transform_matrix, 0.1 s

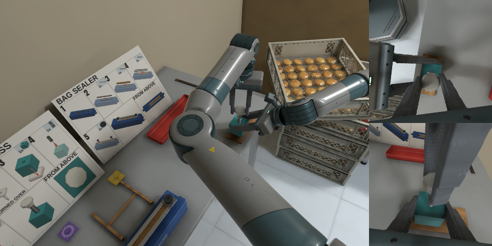R 682 -22 61, 73 33 -60, 41 -91 0, 57. L 679 -22 131, 0 0 -100, 73 68 0, 41. Camera 180 427 782, 63 -28 -72, -51 -85 -11
right matrix: 0.553 0.407 0.727 0.682 0.244 -0.913 0.326 -0.022 0.796 -0.003 -0.605 0.061; gripper: 0.057
left matrix: -0.685 0.729 -0.001 0.679 0.729 0.685 -0.001 -0.022 0.000 -0.002 -1.000 0.131; gripper: 0.041

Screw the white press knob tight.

right matrix: 0.553 0.408 0.727 0.682 0.246 -0.913 0.326 -0.022 0.796 -0.002 -0.605 0.061; gripper: 0.049
left matrix: -0.685 0.728 0.000 0.679 0.728 0.685 -0.001 -0.022 0.000 -0.001 -1.000 0.131; gripper: 0.056
